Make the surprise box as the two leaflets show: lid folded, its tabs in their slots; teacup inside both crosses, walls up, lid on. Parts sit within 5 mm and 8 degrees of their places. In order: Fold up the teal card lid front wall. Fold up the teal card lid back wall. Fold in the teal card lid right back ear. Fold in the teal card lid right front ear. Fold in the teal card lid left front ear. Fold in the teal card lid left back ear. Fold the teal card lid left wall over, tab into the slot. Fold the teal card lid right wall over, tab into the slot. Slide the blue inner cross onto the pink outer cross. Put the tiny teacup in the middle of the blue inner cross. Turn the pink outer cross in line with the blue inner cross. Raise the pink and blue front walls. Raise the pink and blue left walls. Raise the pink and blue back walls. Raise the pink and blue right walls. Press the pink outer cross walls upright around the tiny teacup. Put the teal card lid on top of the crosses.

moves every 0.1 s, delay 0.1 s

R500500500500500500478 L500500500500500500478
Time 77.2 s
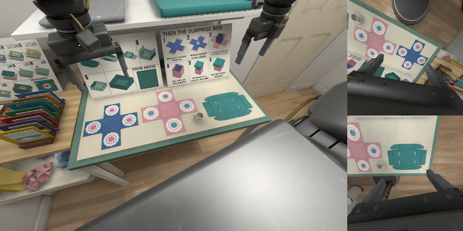C555 R574572361500600500589500545110e610491310 L453565318500600500411500455110e418483264 E473555

R505505504504496500500 L495503493498494500500
R514512510510489500460 L487509481495486499460
R517526513515481505473 L480514469492476498470
R512540511517477512465 L477517460489469498463
R498547507516478519500 L477519458487465499500
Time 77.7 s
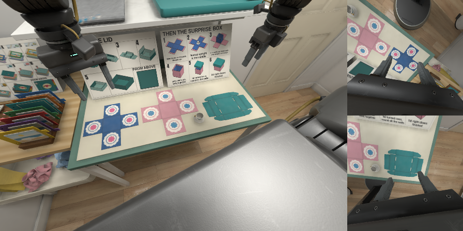C555 R580582365491598517577497563052e626504307 L446570307504599491428496431053e407487262 E473555

R484543502512483522500e551585488 L481519461486465500500
R475534498507488521478e532567490 L484518466486465500478
R472524496504492518500e518542491 L485519469486465500500
R472517495503494516470 L488518471485465501469
R473514495502494516500 L491517474484464501500
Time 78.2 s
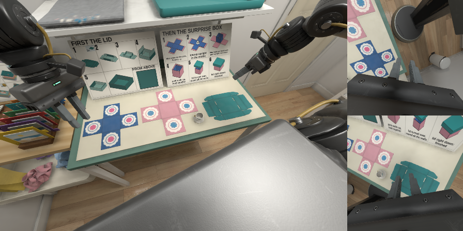C555 R569598365454586524561511579008e642533301 L438579290515595472481475405009e388498260 E473555

R471515494501494518500 L495515479484464502500
R465515493500494521500 L498514483483464502500
R456514491499493525500 L499513487481464501500
R447512489498491529500 L500513491480463501500e475531495
R441508487497488532500 L501513495480463500500e476532493
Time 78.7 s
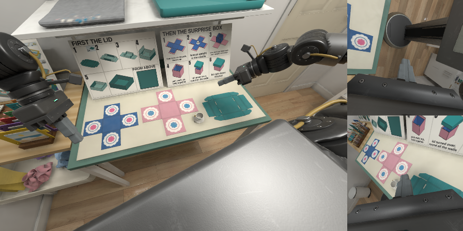C555 R548605361422561516542532585000e642542304 L437587282535584460539448425000e374513258 E473555

R438504484496486534500 L502514498480464500500
R439500481495484533500 L501514501479465500500
R438496478493481531500 L500515503479465500500
R436492476492477528500 L498516505478465500500
R436490476492474522500 L497517508479465501500
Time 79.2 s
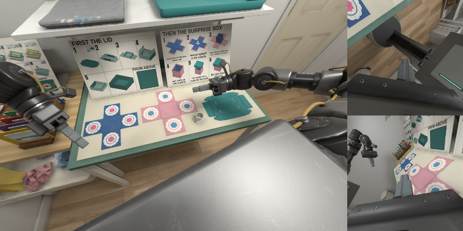C555 R516605351402511483491551586000e631572319 L437594282561569461570430484000e362532252 E473555

R437492479494473513500 L496518511479465502500
R438496483497473502500e432528549 L496519513479464502500
R439504488504477491500e430503551 L496519516479465502500
R440516494514484482500e431484549 L496519519480465503500
R444527496523490479500e436475541 L496520522480465503500
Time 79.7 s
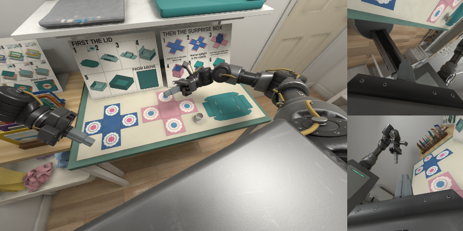C555 R485606343417512445458552575000e598584342 L435604290577561480561440552000e355549244 E473555

R450534497530493479500 L496519525480465503500
R456536496535494482500 L497520529480465504500
R461535497538494486500 L498520533481465504500e500516500
R468528498535494490500 L500521537481465503500e503515506
R476520498529494493500 L501522541481464502500
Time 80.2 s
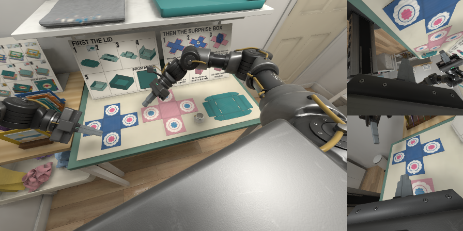C555 R463622342433562459458514590000e571572354 L434614305577563506518469593000e355559242 E473555

R486512499519496496500 L502522546481463501500
R495506499 L504521550482463501500
R500502500502500500500 L505518547484467501500
R501500500 L506514539488473501500
L504509525493483501500
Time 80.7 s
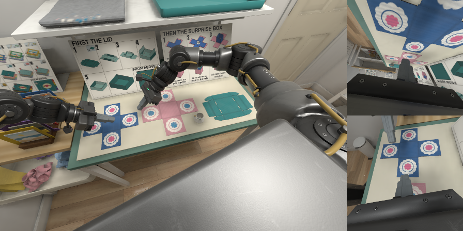C555 R459626341437571468455500589000e565570355 L435624328566570529461498592000e361567252 E473555

L502504511497492500500
hold
hold
hold
hold
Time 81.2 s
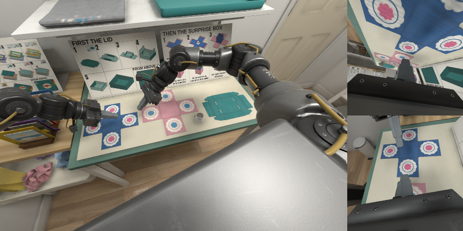C555 R459625341437571468455500590000e565570355 L436625331564570532455501589000e362568254 E473555

hold
R500498500 L500498500
R500492500e500490500 L500492500e500488500
R500483500e500481500 L500483500e500479500
R500475500e500475500 L500475499e500474500
R500472499e500474500 L500472499e500474500
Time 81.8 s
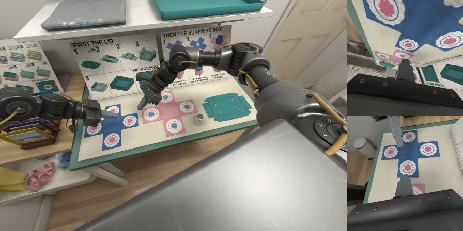C555 R459626341437571468455500590000e565569355 L436625331564570532455500589000e362566254 E473555

R500470499e500473501 L500471500e500473500
R500472500e500474500 L500473500e500474500
R500479500e500478500 L500479500e500478500
R500487500e499483500 L500486500e501483500
Re499492500 Le501492500
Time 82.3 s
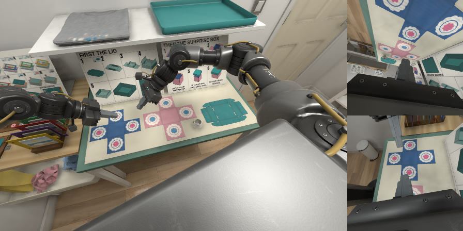C555 R459624341437571468455500590000e565569356 L436624331563570532455500589000e362566254 E473555

hold
hold
hold
hold
hold
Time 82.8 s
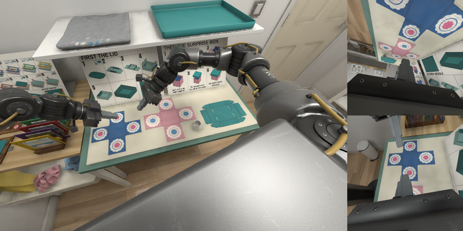C555 R459626341437571468455500590000e565570355 L436625331563570532455500589000e362567254 E473555

B499500497
B498500491
B497500482
B495500473
R502499500 L502499500 B493500464
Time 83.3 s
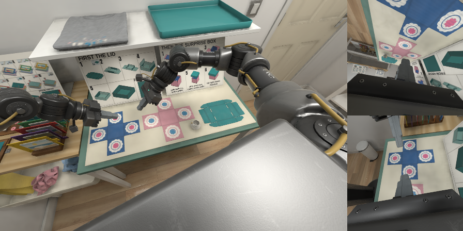C555 R459626341437571468455500590000e567570355 L436625331564570532455500589000e363567256 E473555

R502499500 L502499500 B491500457
R502499500 L502499500 B490500450
B489501444
B488501437
R501500500 B487501431
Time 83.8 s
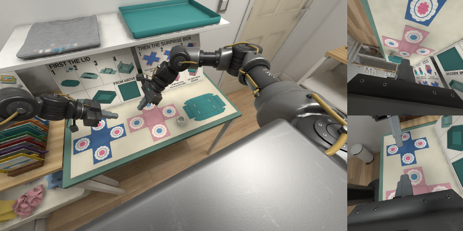C555 R460626342437571468455500590000e569570353 L436625331564570532455500589000e364567257 E473555

B486501428
L501499500 B485501424
B484501419
B483501416
B483501413
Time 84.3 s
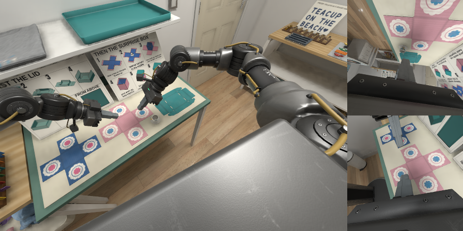C555 R460626342437571468455500590000e565570355 L436625331564570532455500589000e362567254 E473555

B483502413
B483502414
B483502415
R500499499 L500500499 B484502416
B484502418
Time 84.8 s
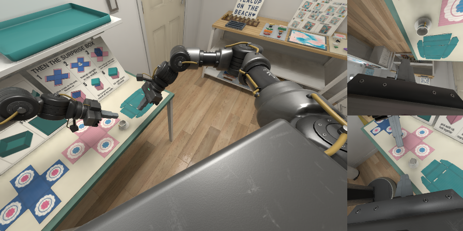C555 R460626342437571468455500590000e570570353 L436625331564570532455500589000e364567258 E473555

B485501422
B485501426
B486501431
B487501434
R499500499 B489501440
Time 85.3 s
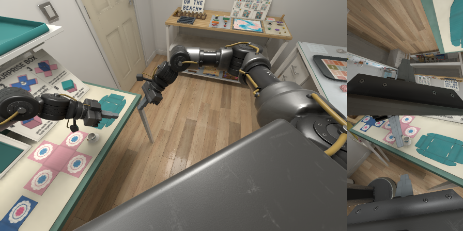C555 R460626342437571468455500590000e569570353 L436625331563570532455500589000e363567257 E473555

L499500500 B490501447
B491501455
L498500499 B492501462
B494501471
R499500499 B496501478
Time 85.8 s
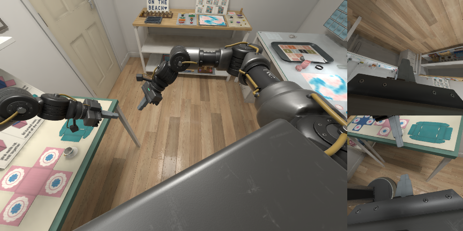C555 R460626342437571468455500590000e566570355 L436625331563571532455500589000e362567255 E473555

R498500500 L499500500 B498501486
R498500500 L498500500 B501501495
B508501499
B521501500
L499501501 B535500498
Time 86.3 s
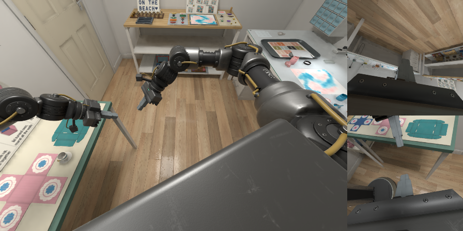C555 R459625342437571469455500590000e563570358 L436625331563570532455500589000e361567256 E473555

B548500495
B556500495
B562500497
B564500496
B563500497
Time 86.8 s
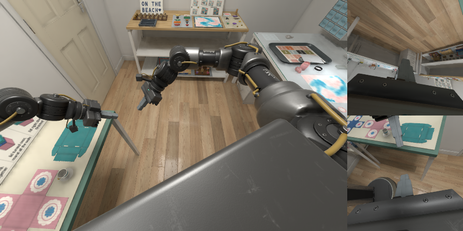C555 R459626341437571468455500590000e563570358 L436625330563570532455500589000e360567257 E473555

B557499497
B549499497
B537499498
B525500501
B510500502
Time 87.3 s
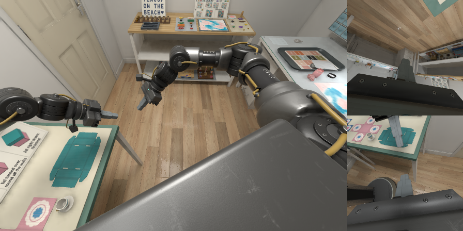C555 R459626341437571468455501590000e565570355 L436625330564570531455501589000e362567254 E473555

B503500509
B503500522
B506500538
R496502501 L496502501 B508500551
B510500562
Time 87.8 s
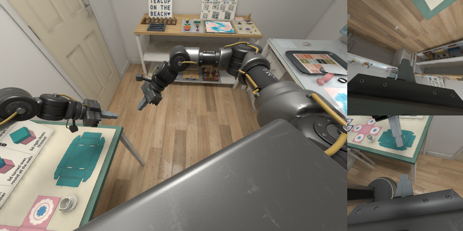C555 R459625342436570468455500590000e561570357 L436625331563571532455500589000e360567252 E473555

R497500499500499500500 B512500570
B514501574
B514501577
L500500500 B514501578
B513501573
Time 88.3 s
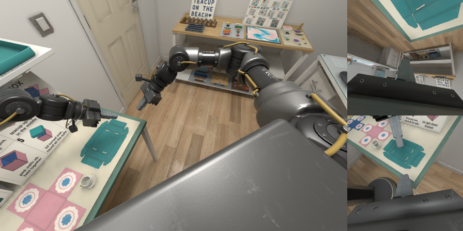C555 R459626341437570468455500589000e560570358 L435625330563570532455500589000e360567250 E473555

B512501567
B510500559
R502499499 B508500548
L502499500 B506500536
B504500521
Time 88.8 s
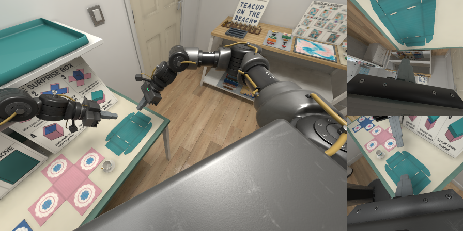C555 R459626341437571468455500589000e563570356 L436625330564570532455500589000e362567253 E473555

R502500501
R503500501500501500500 L502499501
hold
hold
hold
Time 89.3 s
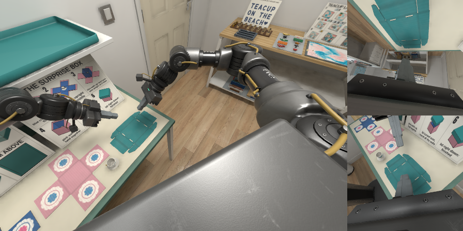C555 R459626342437571468455500590000e565570355 L436625331563570532455500589000e362567254 E473555

hold
E506501
E527503
E558507
E588510
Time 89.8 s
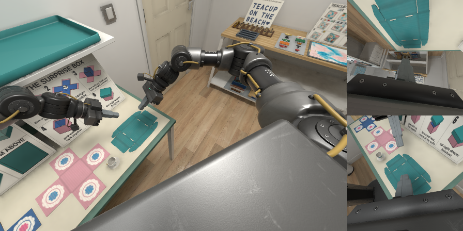C556 R465626344435571472460500592000e571570352 L441625334565570528460500591000e363567261 E476555

E602512
E593511
E565508
hold
hold
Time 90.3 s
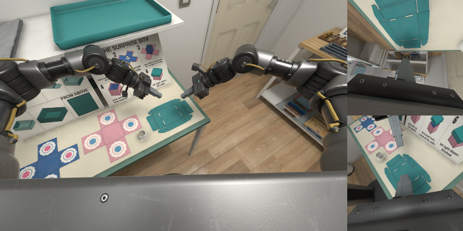C559 R518624349429571502503500600000e618569311 L492624350571570498503500600000e391566318 E502558

hold
hold
hold
hold
R503515517500502499500 L495511483500502501500
R506530534500505498500 L490522466500504502500
